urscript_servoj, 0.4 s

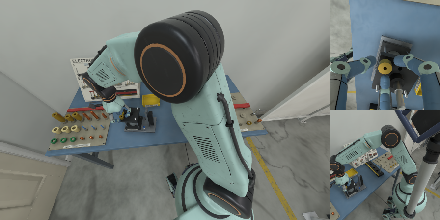R joints -32 23 95 -4 55 75, 427 268 1016, 0 1 -100, 75 -66 0, 36, tips 0 -26 147, 23 13 146, -22 13 146. Torso joints 280. Base. Head -24 54. Camera 39 180 1520, 53 -24 -81, -41 -91 0
servoj([-0.5560, 0.4053, 1.6548, -0.0785, 0.9684, 1.3155])
rq_move(191)
set_thumb([0.000, -0.026, 0.147])
set_index([0.023, 0.013, 0.146])
set_middle([-0.022, 0.013, 0.146])
set_torso([0.280])
set_base([0.000, 0.000, 0.0000])
set_head([-0.4195, 0.9485])

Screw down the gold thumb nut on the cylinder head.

servoj([-0.5587, 0.3863, 1.6351, -0.0775, 1.0049, 1.5188])
